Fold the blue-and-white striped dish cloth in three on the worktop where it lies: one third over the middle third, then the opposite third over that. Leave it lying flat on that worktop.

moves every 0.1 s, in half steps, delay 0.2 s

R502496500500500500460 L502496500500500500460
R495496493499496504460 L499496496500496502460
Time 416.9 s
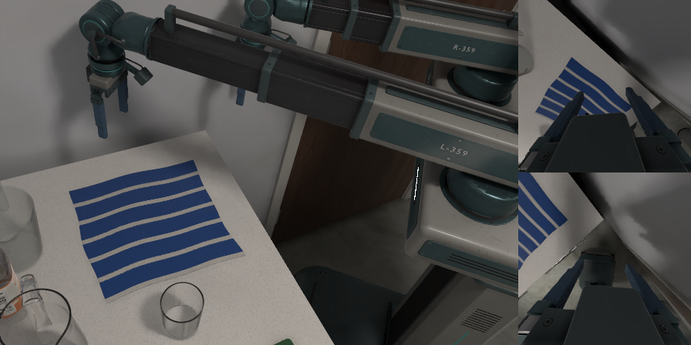C548 R520692483500600500530500595080e545629482 L447692446500600500530500595080e472629439

R482496483497488508460 L492496489497488506460
R470496471496478512500 L483496479496478512460
R457494463496472515460 L478494474494472515460
R454494458495470517473 L476494472495470517500
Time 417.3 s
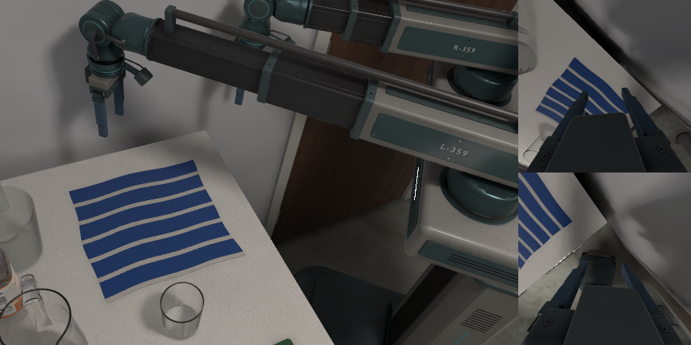C548 R516692480496600498522503598051e544629480 L445692444496600498522503598050e472629438

R452492458495470517500 L474492470495470517500
R452492456495468517500 L474490470495468517500
R450490456497468520500 L474490470497468520500
R452488458499470520500 L474488470499470520500
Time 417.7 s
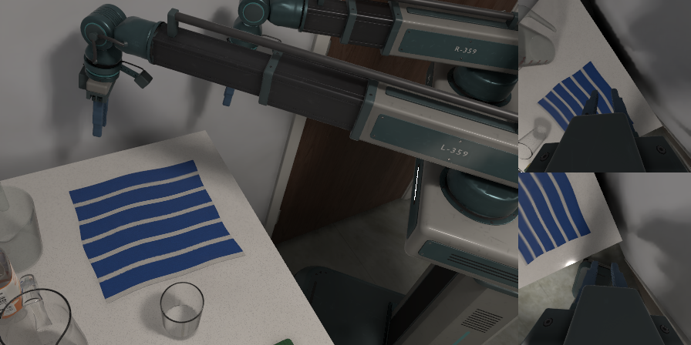C548 R506691471485599493499507600024e541629476 L440691438485599493499507600024e474629435

R452486458499470520500 L474486470499470520500
R452486458499470520500 L474486470499468520500
R452486458501470520500 L474484470501470520500
R458486461501472518500 L476484474501474518500
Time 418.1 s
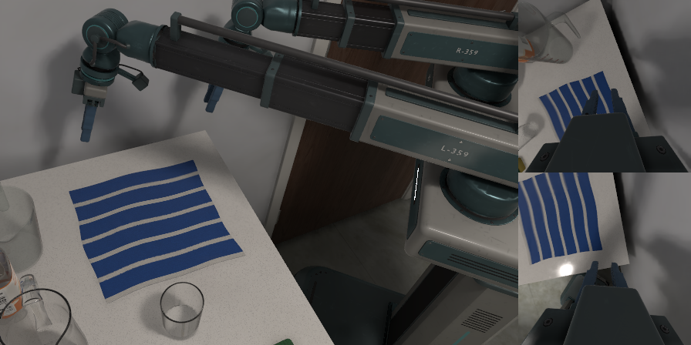C548 R496689462473596487476506597024e537629471 L434690431474596487476506597024e475629433

R465486466501476516500 L481486477501478516500
R474488476502482514500 L486486484502482512500
R481488481500488510500 L490488488500486510500
R488492488499492506500 L495490493501492506500
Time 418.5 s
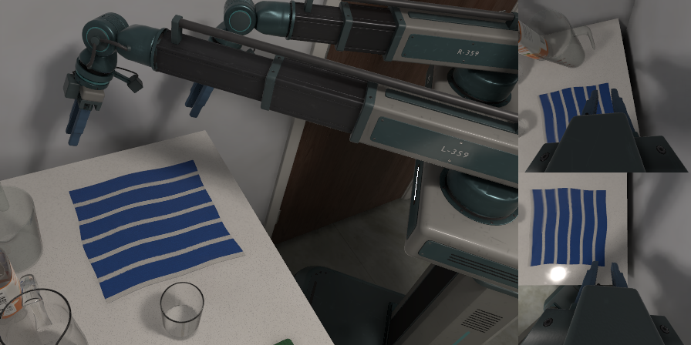C548 R487687455465592483459501591024e534629468 L429687426465592483459501591024e476629431

L498494498
hold
hold
hold
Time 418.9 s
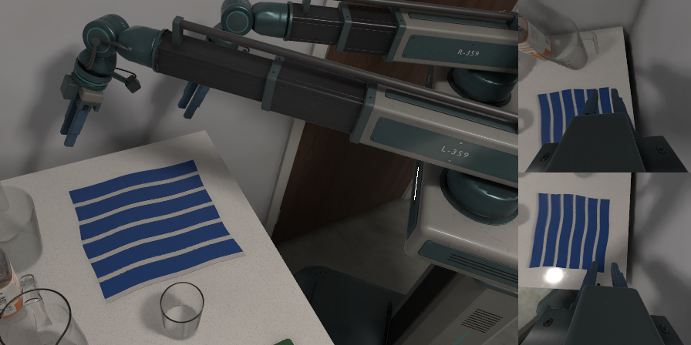C548 R486687454463591481456501590024e533629467 L428687425463591482456500590024e476629430

hold
hold
R504496499
hold
R504496501
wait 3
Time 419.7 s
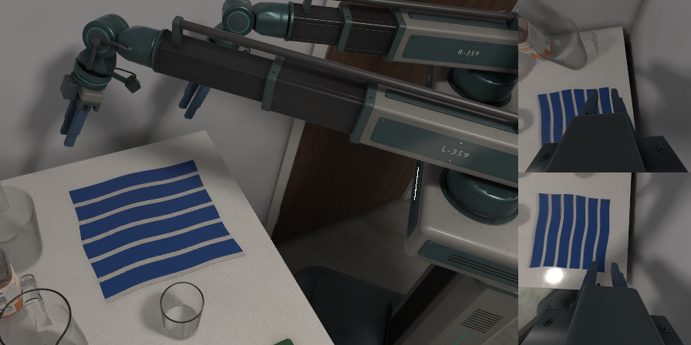C548 R486687454463591481456501590024e534629467 L428687425463591482456500590024e476629430

R502502498 L502500498
R502512498e500516498 L502510500e500516502
R502526500e502530498 L502524500e500530502
R502538500e500540500 L502538500e498540502
R502548500e498546498 L502548500e496546499
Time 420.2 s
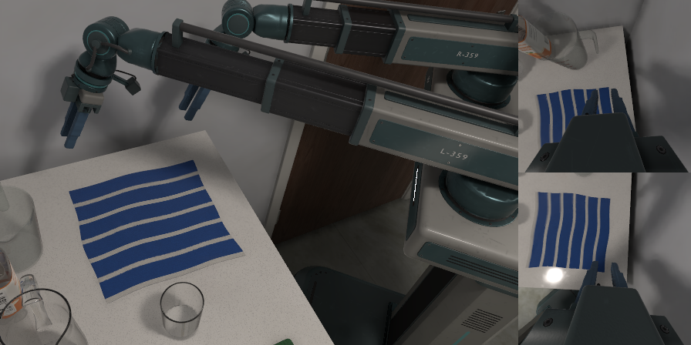C548 R486690454464591481456501590024e534632467 L428690425463591482456500590024e476632430

R502554500e494546497 L502554500e492546499
R502554500500500502500e494546497 L502552500e494546499
R502552500e498546498 L502552498e496546499
R504554501e498546498 L504552499497498504500e498546500
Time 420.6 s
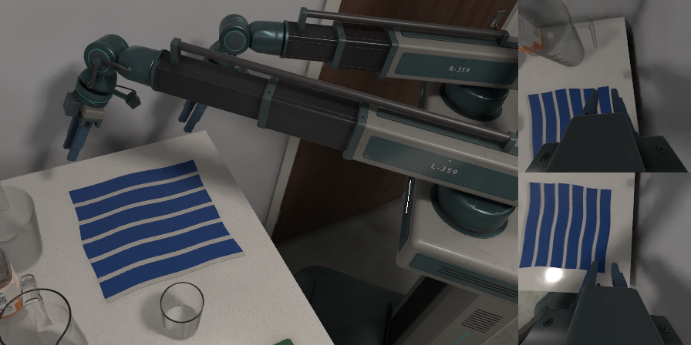C548 R486700454465592482456501590024e533642467 L428700425464592483456500590024e475642430

R504552501e498546500 L504552501e498546502
R502554500e498546500 L502552500e498546502
R502554500e496546499 L502552500e498546500
R502552500e498546500 L502552500e498546500
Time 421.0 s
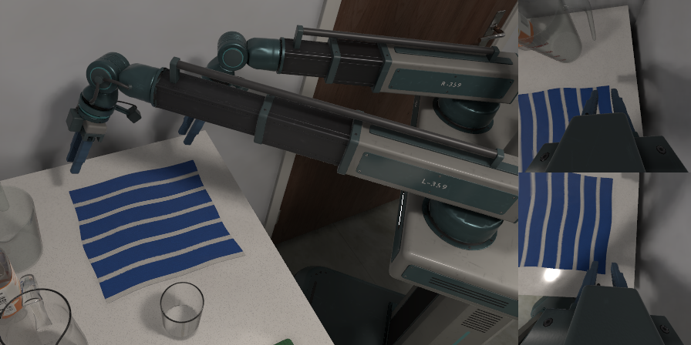C548 R486710454465592482456500590024e533652467 L428710425465592482455500590024e475652430

R502552500e498546500 L502552500e498546500
R502552500e498546500 L502552500e498546500
R502550500e498546500 L502550500e500546500
R502542500e504546501 L502542500e504546501
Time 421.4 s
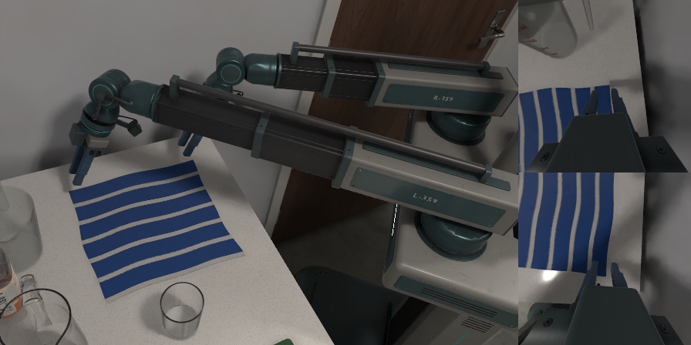C548 R486720454464592482456500590024e533662467 L428720425465592482455500590024e475662430

R502530500e506536503 L502530500e506536503
R502514500
L502498500
hold
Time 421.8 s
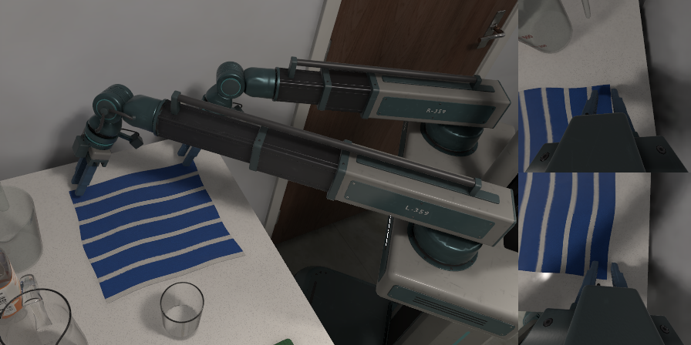C548 R486727454463591481456500590024e534670467 L428727425463591482455500590024e476670431

hold
R502496500
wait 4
R503500494503498496500 L502500498503500496500
R504506488506498491500 L501504496505500493500
R504510488508498485500 L501508496508500487500
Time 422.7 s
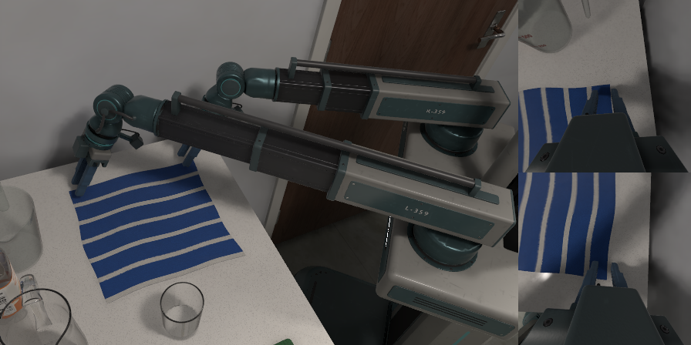C548 R486727454463591481456500590024e534669467 L428727425463591482455500590024e476669430

R503512494511500482500 L501510496509500483500
R502510498509500481500 L500508498509500483500
R500506500506500485500 L502506500506500485500
R502502500506500489500 L504502503506500489500
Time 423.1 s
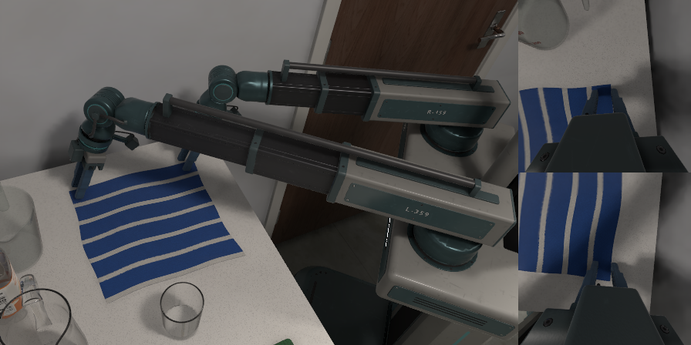C548 R486730452474596487455500589024e527669462 L428729425472595487455499589024e469669427

R502502500503500492500 L502500500503500492500
hold
L502498500
hold
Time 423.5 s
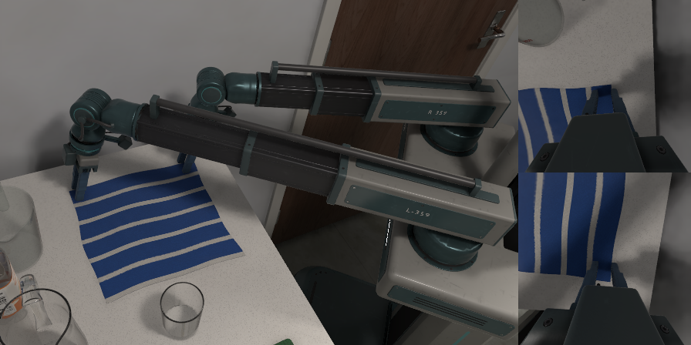C548 R486731452481598490455500589024e523669461 L428731425479597490455500590024e466669426

hold
R502498500500500500494 L500498500500500500494
hold
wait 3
R502498500500500500494 L502498498500498500494
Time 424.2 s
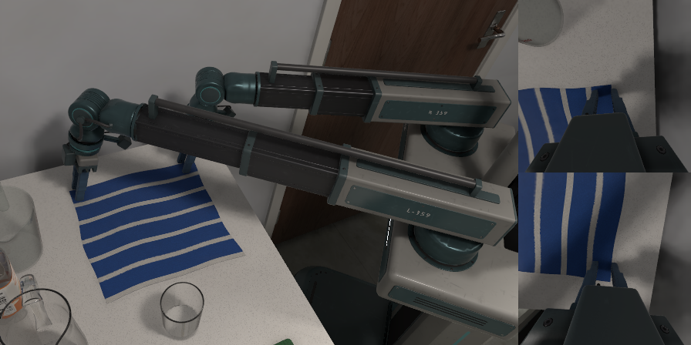C548 R486731452481598490455500589021e523669461 L428731425480597490455500590019e466669426

hold
R502498500500500500496 L502498498500500500496
hold
R500498500500500500497 L500498500500500500497
